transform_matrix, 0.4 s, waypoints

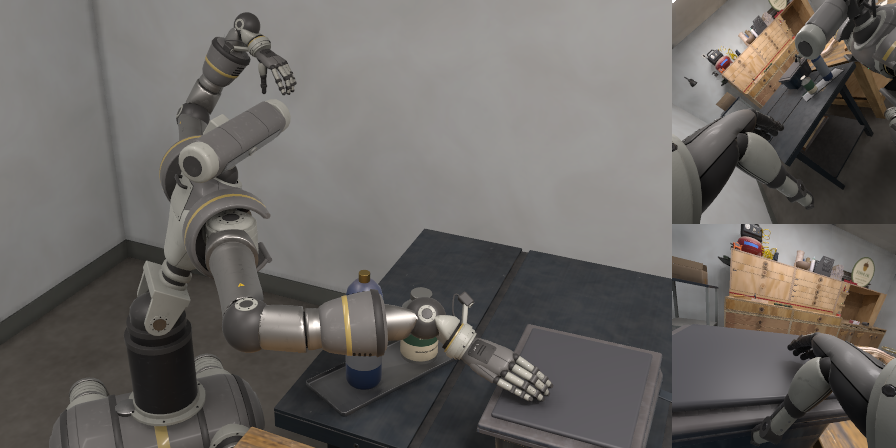R 579 -743 170, 63 -14 -77, 23 -91 35, 81, tips 13 -19 98, 17 97 99, 3 98 101, -10 98 97, -23 95 80. L 444 362 378, 8 -19 -98, -36 91 -21, 81, tips 13 10 103, 18 -89 104, 3 -90 105, -11 -90 102, -24 -88 86. Camera -90 -1706 1049, 29 84 -45, 94 -33 -1
right matrix: 0.745 0.229 0.627 0.579 0.394 -0.909 -0.136 -0.743 0.538 0.348 -0.767 0.170; gripper: 0.081; thumb: 0.013 -0.019 0.098; index: 0.017 0.097 0.099; middle: 0.003 0.098 0.101; ring: -0.010 0.098 0.097; little: -0.023 0.095 0.080
left matrix: -0.930 -0.360 0.075 0.444 -0.368 0.909 -0.195 0.362 0.002 -0.209 -0.978 0.378; gripper: 0.081; thumb: 0.013 0.010 0.103; index: 0.018 -0.089 0.104; middle: 0.003 -0.090 0.105; ring: -0.011 -0.090 0.102; little: -0.024 -0.088 0.086

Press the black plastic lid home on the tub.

right matrix: 0.745 0.227 0.628 0.587 0.394 -0.909 -0.139 -0.749 0.539 0.350 -0.766 0.169; thumb: 0.012 -0.019 0.099; index: 0.017 0.097 0.100
